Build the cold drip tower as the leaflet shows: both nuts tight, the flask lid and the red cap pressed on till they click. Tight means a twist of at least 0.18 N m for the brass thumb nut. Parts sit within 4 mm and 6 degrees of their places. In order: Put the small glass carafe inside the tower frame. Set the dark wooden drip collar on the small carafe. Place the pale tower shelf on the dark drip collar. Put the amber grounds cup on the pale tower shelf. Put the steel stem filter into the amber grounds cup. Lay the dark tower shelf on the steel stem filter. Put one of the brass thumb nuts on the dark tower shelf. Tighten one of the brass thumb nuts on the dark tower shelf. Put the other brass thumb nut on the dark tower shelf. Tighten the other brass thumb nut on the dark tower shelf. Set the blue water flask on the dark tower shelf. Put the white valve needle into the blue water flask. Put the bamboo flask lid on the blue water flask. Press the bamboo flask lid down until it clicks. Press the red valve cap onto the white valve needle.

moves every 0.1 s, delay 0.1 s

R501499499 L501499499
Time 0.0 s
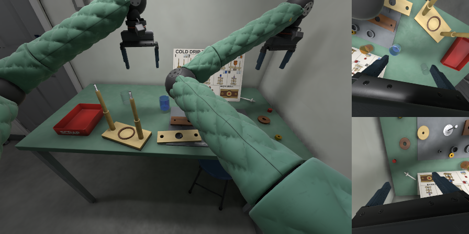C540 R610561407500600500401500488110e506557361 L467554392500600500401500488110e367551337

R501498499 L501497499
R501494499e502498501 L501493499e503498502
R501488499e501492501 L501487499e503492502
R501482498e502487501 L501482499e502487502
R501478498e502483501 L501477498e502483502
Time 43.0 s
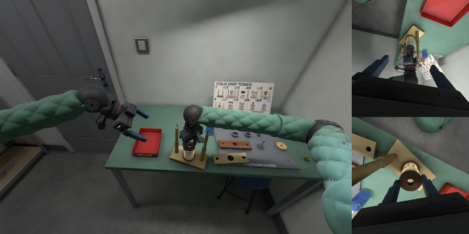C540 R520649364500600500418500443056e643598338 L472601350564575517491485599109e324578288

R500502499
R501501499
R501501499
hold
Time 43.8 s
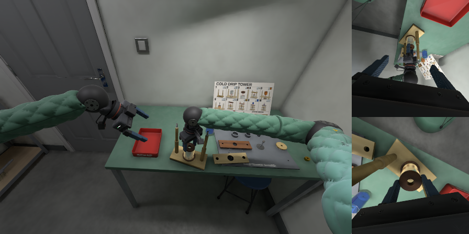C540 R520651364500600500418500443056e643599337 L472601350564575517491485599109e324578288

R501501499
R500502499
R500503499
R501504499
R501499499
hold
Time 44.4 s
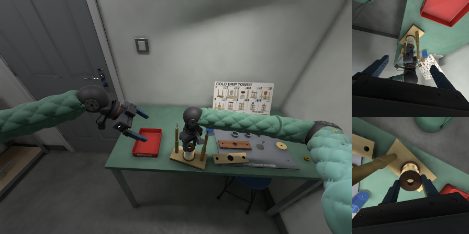C540 R520651364500600500418500443056e643599338 L472601350564575517491485599109e324578288

hold
hold
hold
hold
R500499499
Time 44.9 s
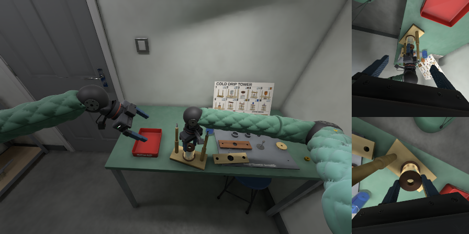C540 R520651364500600500418500443056e643599337 L472601350564575517491485599109e324578288

R500502500
R500504500
R501506499
hold
hold
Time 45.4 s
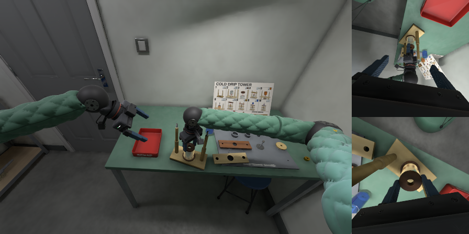C540 R520652364500600500418500443056e643600338 L472601350564575517491485599109e324578289

hold
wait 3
R500506499500500500517
hold
R501506499
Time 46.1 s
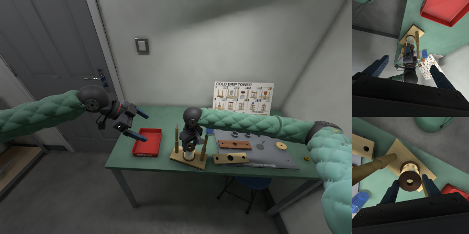C540 R520652364500600501418501443072e643600338 L472601350564575517491485599109e324578289

R500505499499500500500
hold
hold
R501498499500500500500
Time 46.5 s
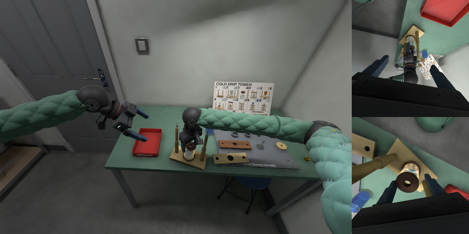C540 R520652364502600501418502443073e642600338 L472601350564575517491485599109e324578288

R500496499500500501500
R500493498499500502500
R500484498
R501474498
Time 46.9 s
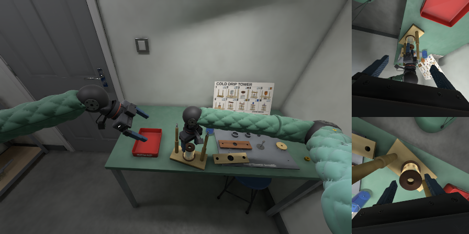C540 R520650364501600500418501443073e643599338 L472601350564575517491485599109e324578288

R501465499500500501500
R501461498
R500457499
R500456499
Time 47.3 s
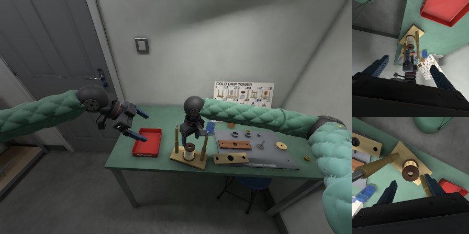C540 R520636364500600500418500443073e643595339 L472601350564575517491485599109e324578288

R499456499e496480510
R500457499
R505456499
R512462499500499500500e506473501
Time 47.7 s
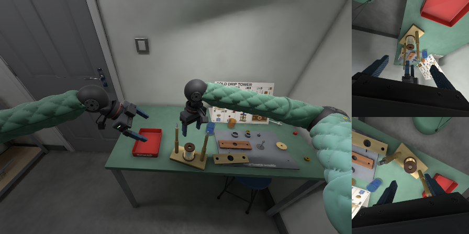C540 R520618363500600500418500443073e642586343 L472601350564575517491485599109e324578288

R525474498500493500500e523467489
R538487498500487500500e532476477
R547497497499484500500
R550503497499484500500
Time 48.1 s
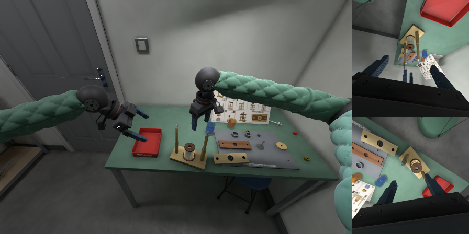C540 R529609363500600500423501436073e651574338 L472601350564575517491485599109e324578288

R551505497500484500500
R550506497500484500500
R548510497500484500500
R545515496500484499500
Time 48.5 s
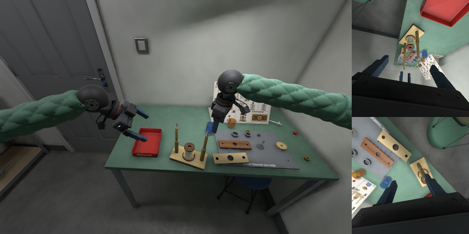C540 R552612362500600500443500418073e667573321 L471601350564575517491485599109e323578288

R539522495502483498500
R533530495504483497500e519499469
R527537494505483497500
R523541493505483497500
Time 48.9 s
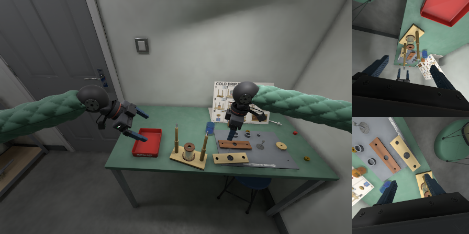C540 R567623361502600503464504407073e678572304 L471601350564575517491485599109e323578288

R521543493505484497500
R521543494505484497500
R519540494504485497500
R517536495504486498500
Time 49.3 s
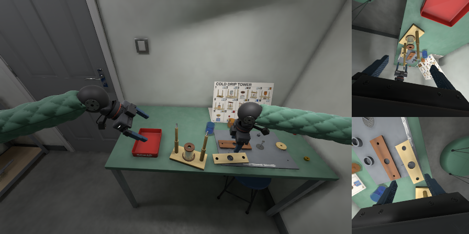C540 R576641359505599511487511401073e684573293 L471601350564575517491485599109e323578288

R513532496504488498500
R510530498503491498500
R506526500502495499500
R504525502
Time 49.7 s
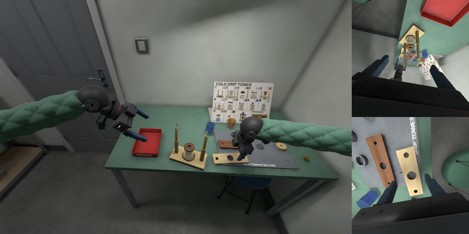C540 R581655358505599515503515401073e686575287 L471601350564575517491485599109e323578289

R503525503500500500500
R501524503
R500521502
R500519501
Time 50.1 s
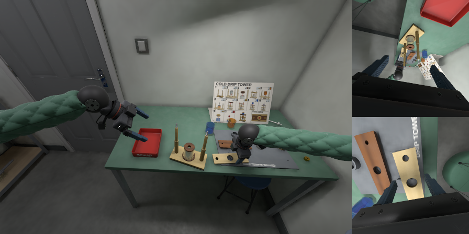C540 R583664359505599516503515401073e685578288 L471601350564575517491485599109e323578289

R500513501
R500508501
R499503500
R499500499
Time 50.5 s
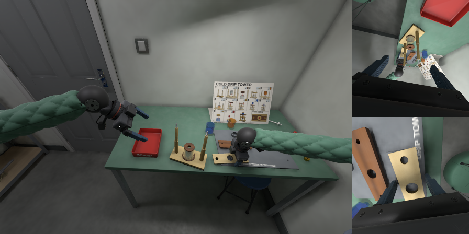C540 R583671360505599516503515401073e684580289 L471601350564575517491485599109e323578288

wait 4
R498498499
hold
hold
hold
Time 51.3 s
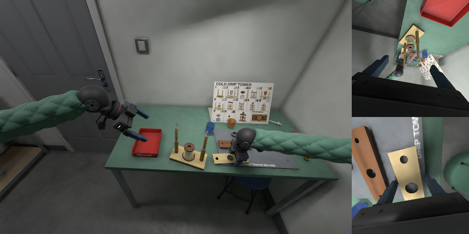C540 R583671360505599516503516401073e684581289 L471601350564575517491485599109e323578289

R499498500500500500495
hold
hold
hold
R499499499500500500460
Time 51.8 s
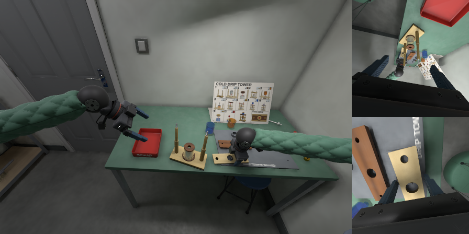C540 R582671360505599516503515401068e684581289 L471601350564575517491485599109e323578288

R499498499500500500460
R499498499500500500490
R500498499501500500490
R500499499501500500490
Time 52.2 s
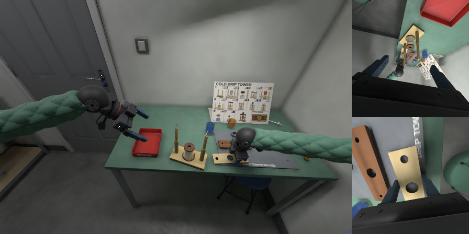C540 R582671360505599515503515401057e684581289 L471601350564575517491485599109e323578288

hold
hold
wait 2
R499494499
R500488499
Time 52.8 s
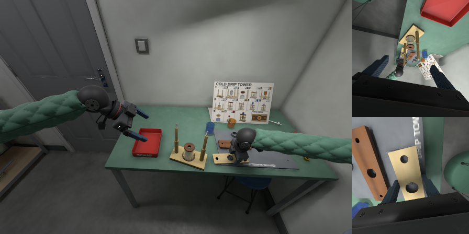C540 R583671360505599516503516401057e684581289 L471601350564575517491485599109e323578289

R500480499
R501474499
R501468499499501500500
R500465500498502500500
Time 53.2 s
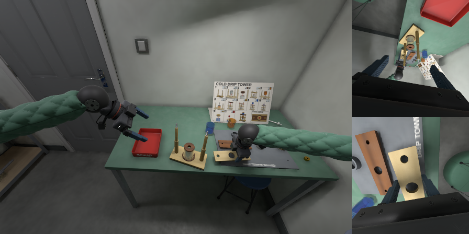C540 R583663360505599516503516401057e685578288 L471601350564575517491485599109e323578288

R499460500497503501500
R499454500497503501500
R499450500496504501500
R499450499496504501500
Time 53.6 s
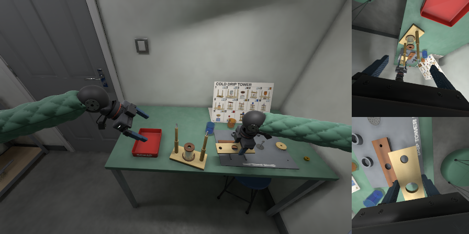C540 R583647361504599512499512401057e686574287 L471601350564575517491485599109e323578288

R498449499496504502500
R498449499496504502500e498489507
R498448499496504501500e497489510
R496449499496505501500e496490513
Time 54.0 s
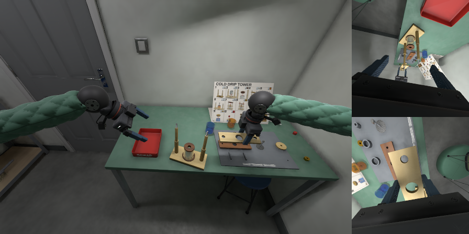C540 R583629361503600507494507400057e687569287 L471602350564575517491485599109e323578288

R487452499496505502500e491497521
R477458500496505502500e486501531
R465470500497506501500e480504542
R456482499499506500500e474508549
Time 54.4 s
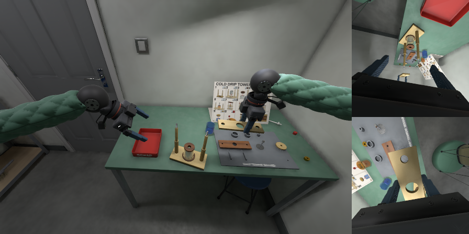C540 R576608361500600501486501401057e684566293 L471601350564575517491485599109e323578289

R450492499500506500500e470511552
R449497499500506500500e468511551
R450499500500505500500e465511550
R449497500500505500500e462510550
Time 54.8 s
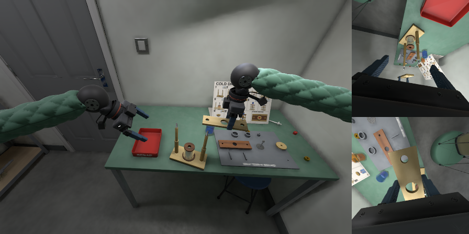C540 R557605361501600500477500403057e674569312 L472601350564575517491485599109e323578288

R452498500501505500500
R455499500501505500500
R460500500500504501500
R464500499500504501500
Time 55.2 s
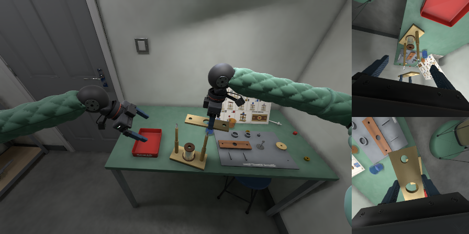C540 R538605361501600500470501405057e660572330 L472601350564575517491485599109e324578288

R471500499500504501500
R476501499500503500500
R483505499
R490509500
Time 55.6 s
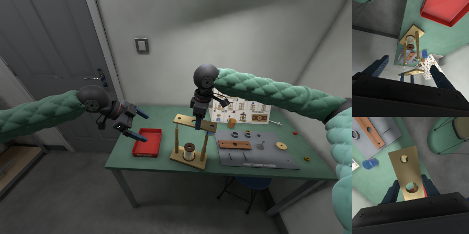C540 R526606361501600500466500406057e649575340 L472601350564575517491485599109e324578288

R496510500
R500508499
hold
hold
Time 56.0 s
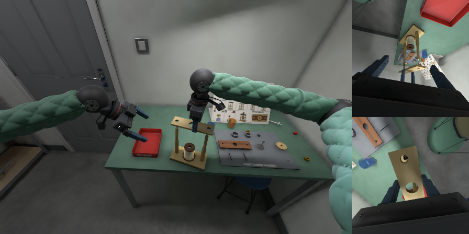C540 R524610361501600500466500406057e646577341 L472601350564575517491485599109e324578288

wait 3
R501499499
hold
R501499499
hold
hold
R500502500500501500500
R500506500e498502501
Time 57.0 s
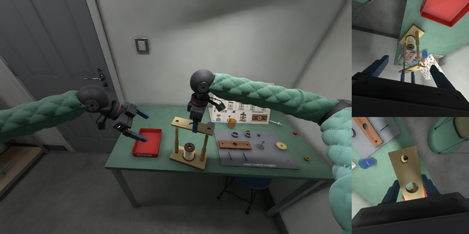C540 R524611361501600500466500406057e647578341 L472601350564575517491485599109e324578288

R500508500
R500508499
R500508499
R501508499
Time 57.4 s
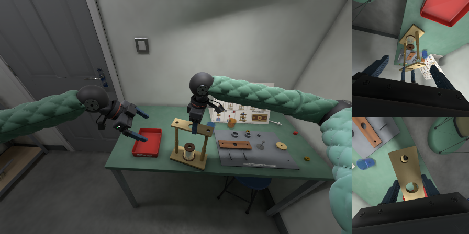C540 R524614362501600500465500406057e647578341 L472601350564575517491485599109e324578288

R501507499
R500505499
R500502499
R500500499
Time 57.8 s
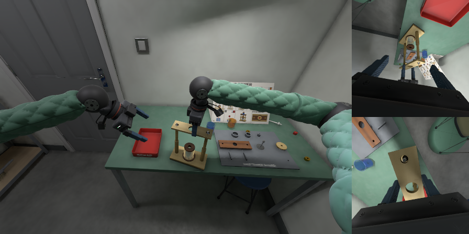C540 R524618362501600500465500406057e647580340 L472601350564575517491485599109e324578288

hold
hold
R500499499500500501500
R500501499
R500502499501500501500
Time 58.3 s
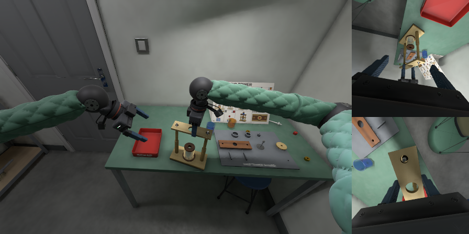C540 R524618362500600500465500406057e647580340 L472601350564575517491485599109e324578288

R500502499
R501502499
R501502499
R500502499
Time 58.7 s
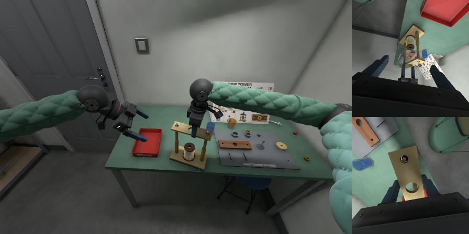C540 R524620362500600501465500406057e648581340 L472601350564575517491485599109e324578288

R500502499
R500502499
R501503499
R501503499
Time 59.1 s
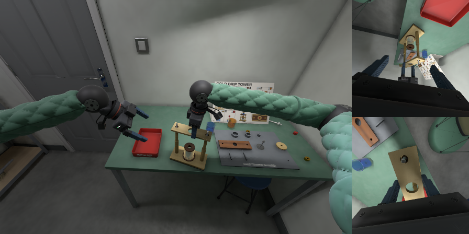C540 R524621362500600501465500406057e648582340 L472601350564575517491485599109e324578288

R500504499
R500504499
R500504499
R501504499
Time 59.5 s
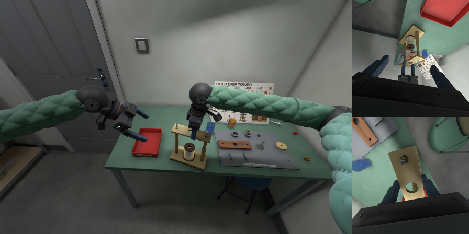C540 R524623362500600501465500406057e648583339 L472601350564575517491485599109e324578288

R500504499
R500505499
R500505499
R501505499
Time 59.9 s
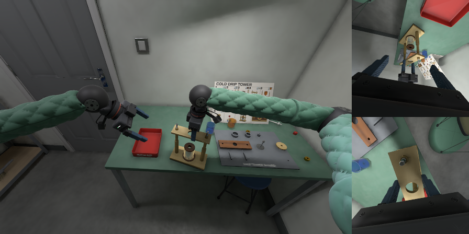C540 R524625362500600501465501406057e648584339 L472601350564575517491485599109e324578288

R501504499
R500504499
R500504499500500500500
R500504499
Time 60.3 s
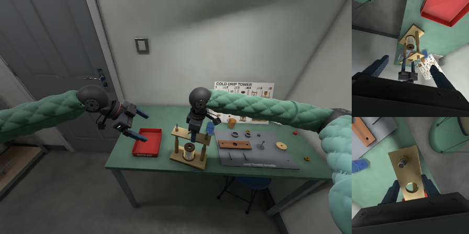C540 R524628362500600501465500406057e648585338 L472601350564575517491485599109e324578288

R500504499
R500505499
R501505499
R501505499
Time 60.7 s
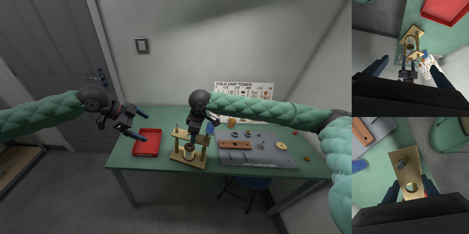C540 R524631362500600500465500406057e648586338 L472601350564575517491485599109e324578288

R501504499
R500504499
R500504499
R500505499
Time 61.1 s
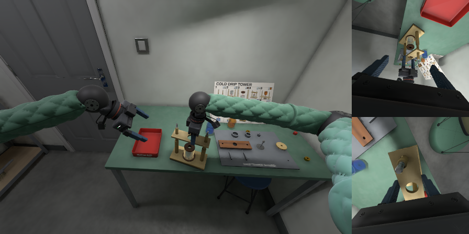C540 R524633362500600500465500406057e648587338 L472601350564575517491485599109e324578288

R500504499
R500504499
R500505499
R501505499
